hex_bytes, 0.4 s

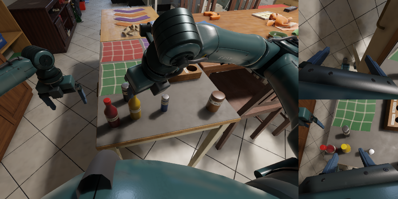R -21 269 285, -29 86 41, 82 0 57, 63. L -328 426 362, 0 100 0, 96 0 27, 110. Base. Head -16 48. Camera 1182, 0 74 67, 100 0 0

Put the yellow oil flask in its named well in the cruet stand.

752792A538008008006C9800800800800800800000800800800800800
